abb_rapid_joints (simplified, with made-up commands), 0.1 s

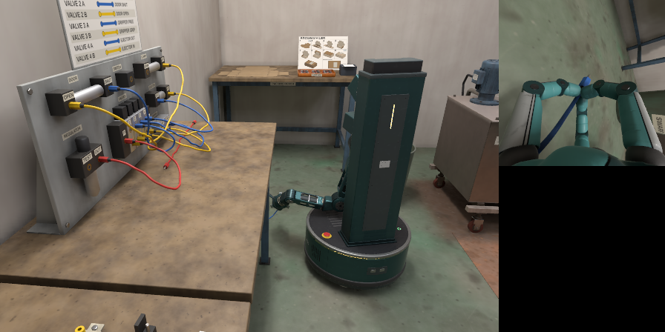R joints -74 6 96 -32 -64 134, 360 336 200, 84 -20 -50, 4 -90 43, 3, tips 0 -11 137, 6 4 134, -9 5 137. Torso joints 31. Base. Camera -1447 740 1290, 90 -11 -42, -12 -99 -2
MoveAbsJ [-74.5,5.6,95.6,-32.5,-64.2,133.9], v10, fine, tool0;
g_MoveTo 2.6;
Set_thumb [0.0,-11.3,136.9];
Set_index [6.1,3.5,134.1];
Set_middle [-9.0,5.2,137.3];
Set_torso [31.3];
Set_base [0.0,0.0,0.0];

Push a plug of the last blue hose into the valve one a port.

MoveAbsJ [-74.5,5.6,95.5,-32.5,-64.1,133.9], v10, fine, tool0;
g_MoveTo 0.0;
Set_thumb [0.0,-8.3,133.6];
Set_index [4.3,1.9,133.0];
Set_middle [-2.5,1.0,132.9];
Set_torso [35.2];
